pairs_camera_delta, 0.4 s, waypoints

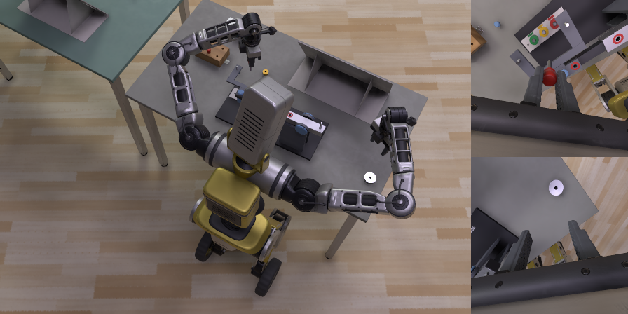R 524 -42 1743, 1 44 90, 50 78 -38, 54. L 59 -368 1840, 1 44 90, 21 88 -43, 18. Base. Camera 1826, -1 -44 -90

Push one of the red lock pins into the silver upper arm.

R: position x=+1 y=+0 z=+0 rotation rx=+0.0 ry=-0.1 rz=+0.0 | L: position x=+105 y=+115 z=-30 rotation rx=+0.1 ry=-0.1 rz=+0.1 grip=-18 | base forward=+0 left=+0 turn_left=+0.0
